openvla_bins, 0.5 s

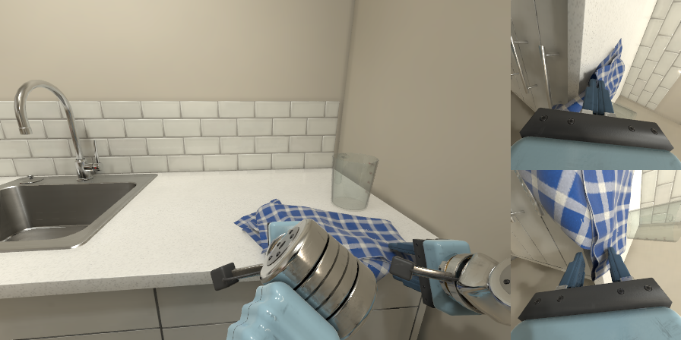R 279 175 420, -2 22 97, -1 -97 22, 44. L 40 148 404, -5 26 96, -3 -97 26, 3. Camera 1201, 0 -96 -29

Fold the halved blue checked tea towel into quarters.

128 130 129 128 128 128 118 128 128 128 128 128 128 0
